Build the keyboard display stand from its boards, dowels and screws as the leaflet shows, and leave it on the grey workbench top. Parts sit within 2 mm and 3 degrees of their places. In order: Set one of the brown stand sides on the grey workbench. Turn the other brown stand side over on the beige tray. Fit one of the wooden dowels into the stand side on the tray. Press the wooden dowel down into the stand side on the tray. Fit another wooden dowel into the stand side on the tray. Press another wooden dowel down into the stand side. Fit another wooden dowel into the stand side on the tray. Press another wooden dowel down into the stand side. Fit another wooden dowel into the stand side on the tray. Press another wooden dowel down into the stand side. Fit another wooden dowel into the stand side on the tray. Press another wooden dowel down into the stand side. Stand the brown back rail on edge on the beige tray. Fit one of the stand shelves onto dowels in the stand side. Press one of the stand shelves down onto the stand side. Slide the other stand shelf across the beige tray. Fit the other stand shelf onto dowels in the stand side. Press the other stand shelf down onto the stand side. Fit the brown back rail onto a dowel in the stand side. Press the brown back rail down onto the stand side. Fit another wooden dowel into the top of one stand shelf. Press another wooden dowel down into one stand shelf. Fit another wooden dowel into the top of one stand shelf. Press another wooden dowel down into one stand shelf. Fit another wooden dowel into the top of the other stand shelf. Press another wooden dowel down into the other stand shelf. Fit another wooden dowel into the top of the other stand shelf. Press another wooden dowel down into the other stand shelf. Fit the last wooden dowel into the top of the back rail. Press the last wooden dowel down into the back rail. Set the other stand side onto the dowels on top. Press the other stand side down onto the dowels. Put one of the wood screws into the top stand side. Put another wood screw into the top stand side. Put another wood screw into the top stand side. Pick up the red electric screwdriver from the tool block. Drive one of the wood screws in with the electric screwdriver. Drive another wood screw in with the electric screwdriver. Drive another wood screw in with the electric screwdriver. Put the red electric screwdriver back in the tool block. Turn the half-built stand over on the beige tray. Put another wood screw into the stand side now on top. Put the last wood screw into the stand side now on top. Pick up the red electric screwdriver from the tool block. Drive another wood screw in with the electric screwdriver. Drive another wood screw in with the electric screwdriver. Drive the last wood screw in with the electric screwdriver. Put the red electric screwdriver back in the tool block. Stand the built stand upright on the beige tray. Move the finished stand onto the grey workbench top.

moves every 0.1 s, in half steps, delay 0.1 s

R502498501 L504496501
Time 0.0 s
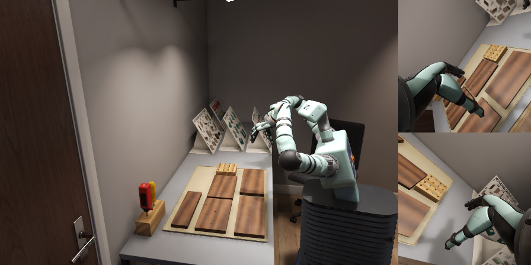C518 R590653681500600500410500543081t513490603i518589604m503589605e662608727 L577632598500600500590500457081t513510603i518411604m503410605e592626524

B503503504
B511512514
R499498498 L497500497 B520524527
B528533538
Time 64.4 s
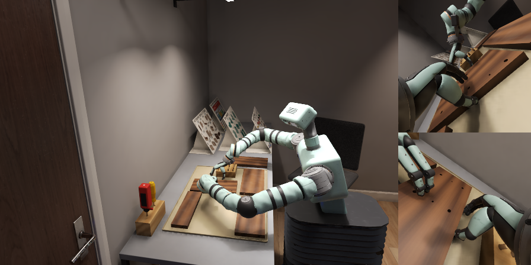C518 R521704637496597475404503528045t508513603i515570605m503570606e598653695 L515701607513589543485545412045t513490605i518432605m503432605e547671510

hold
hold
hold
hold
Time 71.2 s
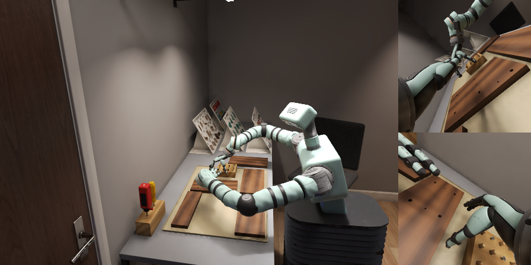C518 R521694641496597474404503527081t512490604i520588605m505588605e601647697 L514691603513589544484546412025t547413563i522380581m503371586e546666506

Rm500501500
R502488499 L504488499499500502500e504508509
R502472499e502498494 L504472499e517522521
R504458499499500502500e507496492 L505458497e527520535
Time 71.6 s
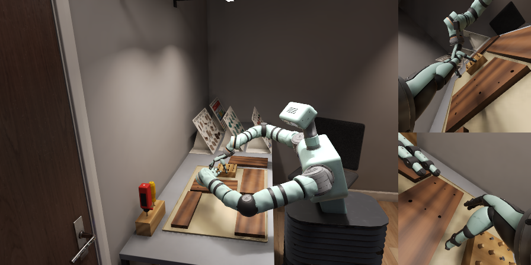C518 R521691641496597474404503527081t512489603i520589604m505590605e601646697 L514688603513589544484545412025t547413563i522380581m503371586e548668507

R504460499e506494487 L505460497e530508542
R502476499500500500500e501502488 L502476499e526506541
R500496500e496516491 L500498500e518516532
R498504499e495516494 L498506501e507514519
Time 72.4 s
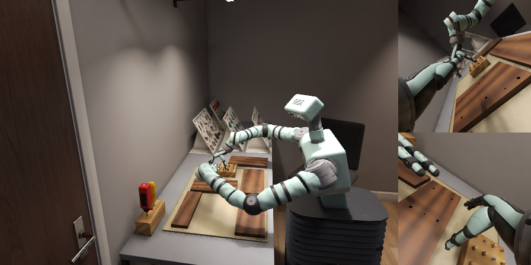C518 R521686641496596474404503527081t512489603i520589604m505590605e603647695 L514684603513589544484545412025t547413563i522380581m503371586e553671515

R519496506504494499500t500505501i500495501m500495500 L484502499498486501500
R530500511510488501500t500507501i500493501m500492500 L467510499493474502500
R535502514512486501500t500511500i500490500m500489500 L463512500491470502500
R537502515513486499500t500512500i500489500m500487500 L463510500491468502500
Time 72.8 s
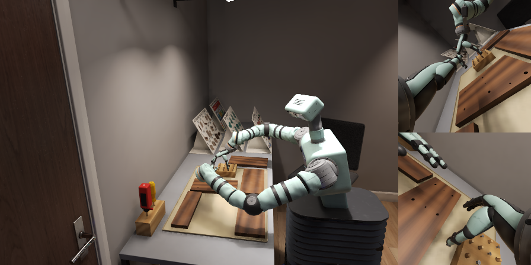C518 R526687643497598479402501522075t512496604i520582606m505583605e606646697 L509686603507591542496542409025t547413563i522380581m503371586e553671514

R539502516511486499500t500512500i500490500m500488500 L463510500491468502500
R537500515511486499500t500512500i500489500m500488500 L461512499493468502500
R537500517513484499500t500512500i500489500m500488500 L460512501493468502500
R537502515513484499500t500511500i500489500m500488500 L462512502491468502500
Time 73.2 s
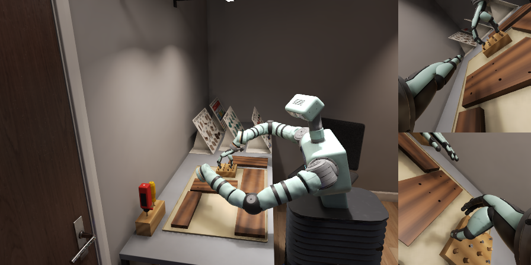C518 R535688648499599488400500509042t512512604i520567606m505566605e614643702 L498690603496593536521536409025t547413563i522380581m503371586e553670515

R537502515511486499500t500510500i500488500m500488500 L462514502491468502500
R537502515511486499500t500509500i500494500m500495500 L460512501493468502500
R537502515511486499500t500503500i500494500m500496500 L461512499491468502500
R534502512511486499500t500504500m500498500 L465510500491470502500
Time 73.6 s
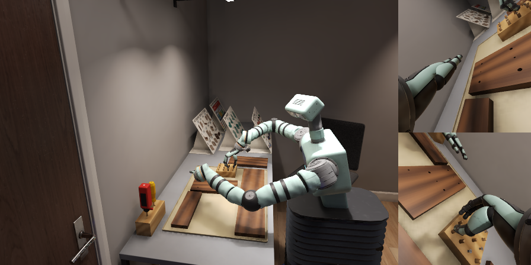C518 R543689652499600497400499498022t512522605i520556606m505556605e621641705 L488693603489596527542530414025t547413563i522380581m503371586e552667518

R521500506t501504499i499495499m500497499 L479504500495482503500
R508496502502498499500t502517495i499490497m500491497
R502496499t500503499i500499499m500499499
Rt500497501i500503501m500502501
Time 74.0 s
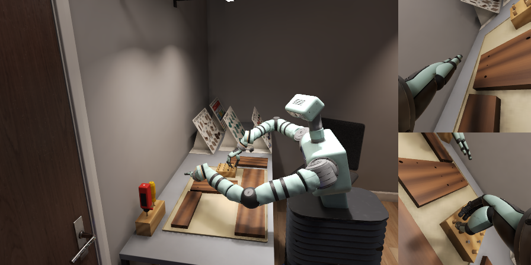C518 R546690653500600500400500494004t514532602i520548604m505550603e623640706 L485694603486596524548528417025t547413563i522380581m503371586e551666519

R501498498
R501510498
R499524498
R498524499
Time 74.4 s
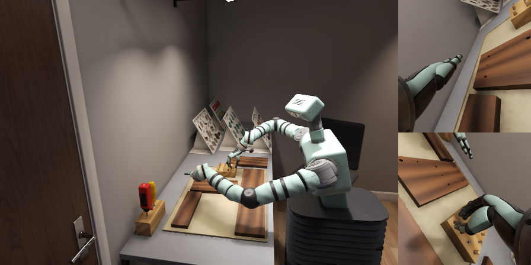C518 R545693653500600500400500494016t513525604i520554606m505554605e623641706 L485694603486596524548528417025t547413563i522380581m503371586e551666519

R501518498
R503508497
hold
hold
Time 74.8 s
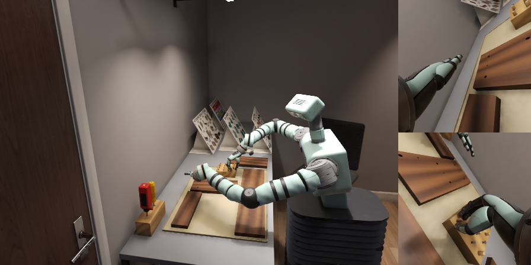C518 R545694653499600500400499494016t513525604i520554606m505553605e623643706 L486694603485596524548528417025t547413563i522380581m503371586e551666520

hold
Rt500503500i500496500m500499501
Rt500505500i500494500m500497501 L501496498
Ri500494500
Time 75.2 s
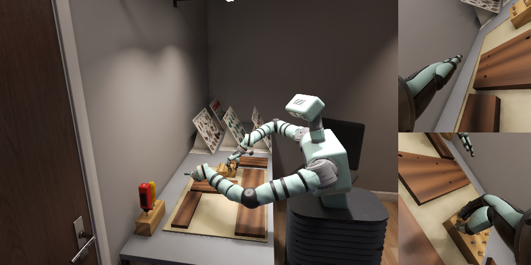C518 R545695653499600500400499494011t513527604i520551606m505551605e623643706 L485694603486596524548528417025t547413563i522380581m503371586e551666520

Rt500505500m500497501
Rt500502499i500497499m500499499
Rt500506498i500496498m500497498
Rt500506498m500497498
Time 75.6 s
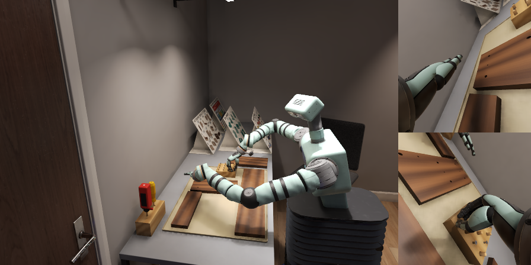C518 R545696653500600500400500494003t513531604i520546605m505548604e623643706 L485694603486596524548528417025t547413563i522380581m503371586e551666519

Ri500497499
hold
hold
hold
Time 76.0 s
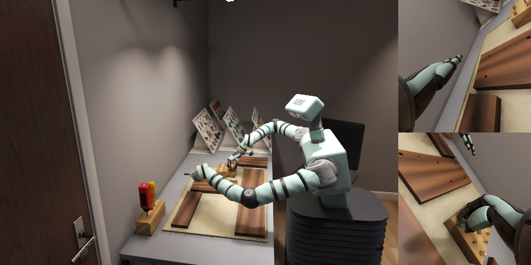C518 R545696653500600500400500494000t513533603i520544604m505548604e623643706 L485694603486596524548528417025t547413563i522380581m503371586e551666519

hold
hold
R501490498
R501484498
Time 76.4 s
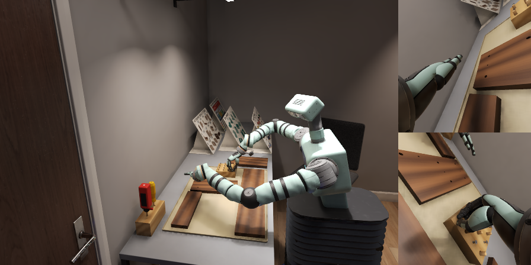C518 R545695653500600500400500494000t513533603i520544604m505548604e623643706 L485694603486596524548528417025t547413563i522380581m503371586e551666519

R502472499
R501458498500498500500
R486440492499492502500
R468428487499486502500m500497499
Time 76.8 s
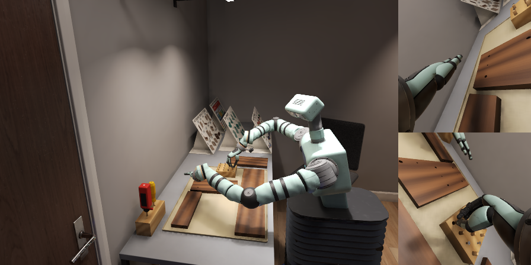C518 R544688653500600500400500493000t513533603i520544604m505548604e623640706 L485694603486596524548528417025t547413563i522380581m503371586e551666519

R446430478499480504500
R425442470499476504500
R412460464499476504500
R407478463498478506500
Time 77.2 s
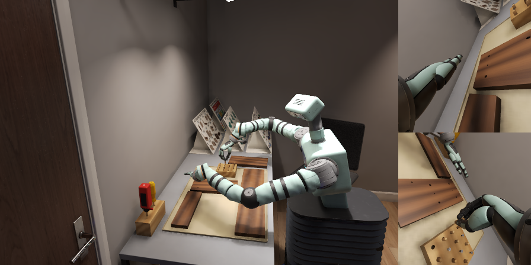C518 R530675648498600499403498477000t513533603i520544604m505548604e613638702 L485694603486596524548528417025t547413563i522380581m503371586e551666519

R405496462500478506500
R407512463500478506500
R411530464498478506500
R416546467498476506500
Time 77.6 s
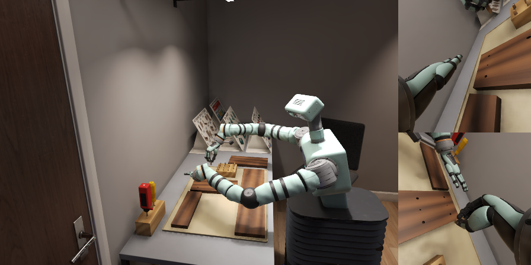C518 R506677639496600497409495458000t513533603i520544604m505547604e592645687 L485694603486596524548528417025t547413563i522380581m503371586e551666519

R431564472500476508500
R448578479500480508500
R472568490501488504500
R495546496
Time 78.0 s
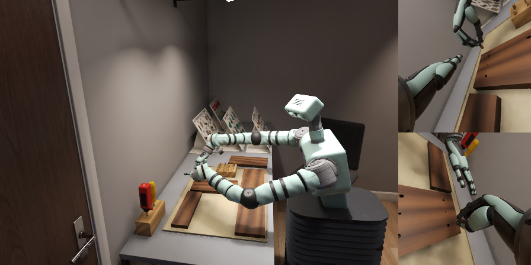C518 R494691634494600495417492445000t513533603i520544604m505547604e585653676 L485694603486596524548528417025t547413563i522380581m503371586e551666519

R504522499
hold
hold
hold
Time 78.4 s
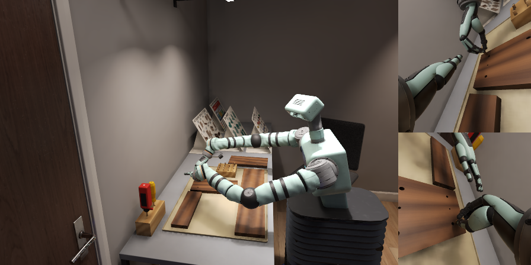C518 R494695634493600496417492445000t513533603i520544604m505547604e585657675 L485694603486596524548528417025t547413563i522380581m503371586e551666519

R502500499
R504504499
R506504500
R506502500
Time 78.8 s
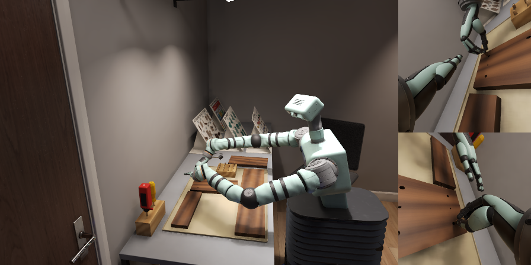C518 R494696634493600496417492445000t513533603i520544604m505547604e585657675 L485694603486596524548528417025t547413563i522380581m503371586e551666519

R504500499
hold
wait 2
R504498499
R504500501
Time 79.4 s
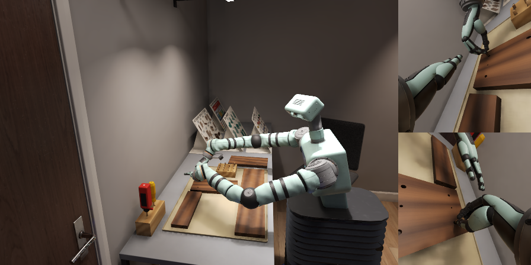C518 R495697634493600496417492445000t513533603i520544604m505547604e585658675 L485694603486596524548528417025t547413563i522380581m503371586e551666519

R502502501
R502506499
R502508499
R502504499
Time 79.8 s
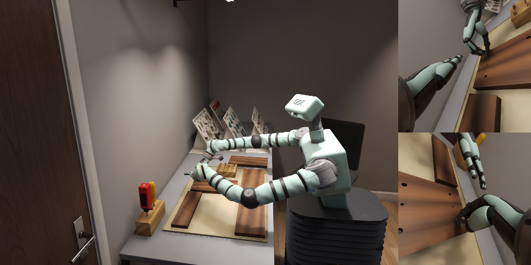C518 R495698634493600496417492445000t513534603i520544604m505547604e585659675 L485694603486596524548528417025t547413563i522380581m503371586e551666519

hold
hold
Rt500501500m500499500
Rt500499500i500499500m500501500
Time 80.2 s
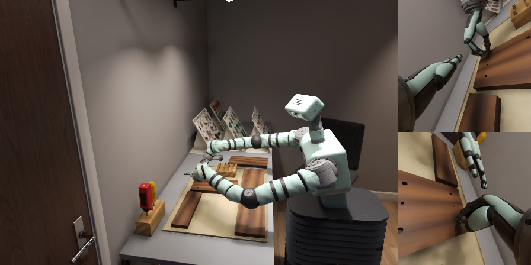C518 R495699634493600496417492445000t513534603i520544604m505547604e585659675 L485694603486596524548528417025t547413563i522380581m503371586e551666519

Rt500499500i500501500
Rt500498500i500502500m500502500
Rt500498500i500503500m500503500
Rt500497500i500503500m500503500
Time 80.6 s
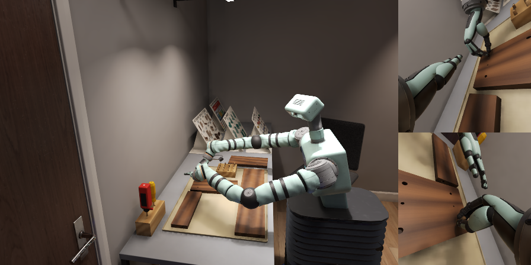C518 R495699634493600496417492445002t513532603i520545604m505549604e585659675 L485694603486596524548528417025t547413563i522380581m503371586e551666519

Rt500497500i500504500m500504500
Ri500504500m500502500
Ri500502500
Rt500497501i500504501m500501501
